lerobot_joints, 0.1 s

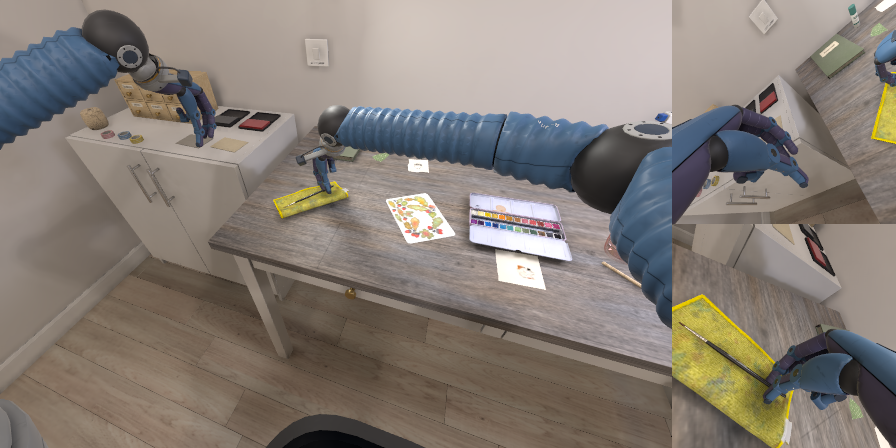R joints 99 -2 -97 74 69 -57 39, 774 325 24, -2 -8 -100, 72 69 -7, 2, tips 15 32 144, 24 49 142, 6 50 142, -9 36 58. L joints 80 86 -54 116 72 -78 41, 632 572 222, 0 0 -100, -98 -20 0, 24, tips 15 -22 144, 23 -62 142, 6 -61 142, -9 -32 70. Torso joints 227. Camera 147 38 521, 67 29 -68, 35 -94 -5
{"right_j1.pos": 99.1, "right_j2.pos": -1.6, "right_j3.pos": -97.1, "right_j4.pos": 74.5, "right_j5.pos": 69.5, "right_j6.pos": -56.9, "right_j7.pos": 39.5, "right_grip.pos": 2, "right_thumb_x.pos": 14.9, "right_thumb_y.pos": 32.0, "right_thumb_z.pos": 143.8, "right_index_x.pos": 23.9, "right_index_y.pos": 48.7, "right_index_z.pos": 142.4, "right_middle_x.pos": 5.9, "right_middle_y.pos": 49.7, "right_middle_z.pos": 142.1, "right_ring_x.pos": -8.7, "right_ring_y.pos": 36.0, "right_ring_z.pos": 57.6, "left_j1.pos": 79.9, "left_j2.pos": 86.0, "left_j3.pos": -54.0, "left_j4.pos": 116.2, "left_j5.pos": 71.6, "left_j6.pos": -77.6, "left_j7.pos": 41.4, "left_grip.pos": 21, "left_thumb_x.pos": 14.7, "left_thumb_y.pos": -22.3, "left_thumb_z.pos": 144.4, "left_index_x.pos": 23.2, "left_index_y.pos": -61.5, "left_index_z.pos": 141.8, "left_middle_x.pos": 6.1, "left_middle_y.pos": -61.0, "left_middle_z.pos": 142.1, "left_ring_x.pos": -8.8, "left_ring_y.pos": -31.5, "left_ring_z.pos": 70.3, "t1.pos": 227.1}

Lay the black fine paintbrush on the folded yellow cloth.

{"right_j1.pos": 98.6, "right_j2.pos": -1.6, "right_j3.pos": -96.9, "right_j4.pos": 74.5, "right_j5.pos": 68.9, "right_j6.pos": -57.0, "right_j7.pos": 39.5, "right_grip.pos": 2, "right_thumb_x.pos": 14.9, "right_thumb_y.pos": 31.0, "right_thumb_z.pos": 143.8, "right_index_x.pos": 23.9, "right_index_y.pos": 49.7, "right_index_z.pos": 142.4, "right_middle_x.pos": 5.9, "right_middle_y.pos": 49.7, "right_middle_z.pos": 141.1, "right_ring_x.pos": -8.7, "right_ring_y.pos": 36.1, "right_ring_z.pos": 57.6, "left_j1.pos": 79.8, "left_j2.pos": 86.0, "left_j3.pos": -54.1, "left_j4.pos": 116.3, "left_j5.pos": 71.5, "left_j6.pos": -77.6, "left_j7.pos": 41.4, "left_grip.pos": 21, "left_thumb_x.pos": 14.5, "left_thumb_y.pos": -21.7, "left_thumb_z.pos": 143.7, "left_index_x.pos": 23.3, "left_index_y.pos": -61.5, "left_index_z.pos": 141.9, "left_middle_x.pos": 6.1, "left_middle_y.pos": -60.9, "left_middle_z.pos": 142.1, "left_ring_x.pos": -8.8, "left_ring_y.pos": -31.5, "left_ring_z.pos": 70.4, "t1.pos": 227.8}
